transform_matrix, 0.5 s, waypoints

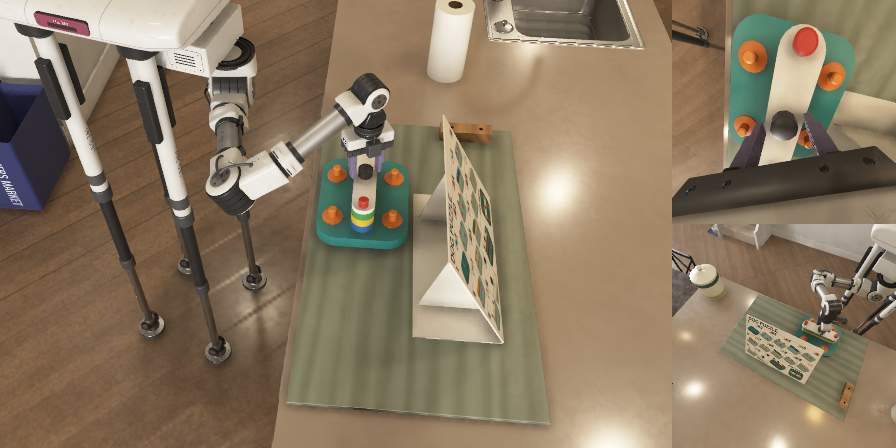R 629 -116 138, 0 -1 -100, 77 64 -1, 54. Base. Camera 907 -1192 1226, -20 62 -76, 95 32 1
matrix: -0.642 0.767 -0.003 0.629 0.767 0.642 -0.006 -0.116 -0.003 -0.006 -1.000 0.138; gripper: 0.054
base: 0.000 0.000 0.000

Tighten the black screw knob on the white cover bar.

matrix: -0.967 0.256 0.001 0.629 0.256 0.967 -0.007 -0.116 -0.003 -0.007 -1.000 0.138
